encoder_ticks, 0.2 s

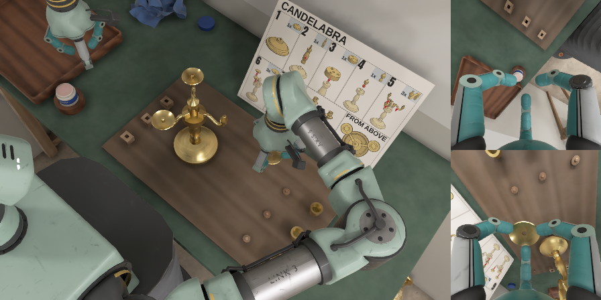R joints 90 31 -89 100 -127 110 87, 501 -132 145, 0 0 -100, -60 80 0, 42, tips 0 -31 134, 23 13 132, -26 15 133. L joints 127 63 -110 125 -106 112 -93, 370 305 271, 0 0 -100, -43 -90 0, 35, tips 0 25 132, 22 -12 132, -22 -12 132. Torso joints 358. Base. Camera 73 -321 1011, 38 28 -88, 64 -77 3
3066,2404,1034,3189,608,3305,3034,42,0,-31,134,23,13,132,-26,15,133,3490,2763,800,3467,844,3323,992,35,0,25,132,22,-12,132,-22,-12,132,358,0,0,2048

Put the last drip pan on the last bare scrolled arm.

3122,2320,1065,3149,628,3376,3135,27,0,-29,134,15,10,128,-17,12,129,3490,2763,800,3468,844,3323,992,34,0,26,132,22,-12,132,-22,-13,132,358,0,0,2048
